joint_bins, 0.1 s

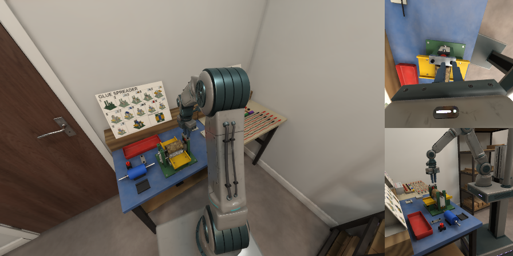R joints 10 21 8 107 -4 52 66, 532 -32 1008, 1 -1 -100, -92 -40 -1, 16. Torso joints 524. Base. Camera 3 122 1543, 71 -25 -66, -33 -94 0

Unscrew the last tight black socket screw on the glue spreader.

121 128 119 129 132 127 167 36 128 128 128 128
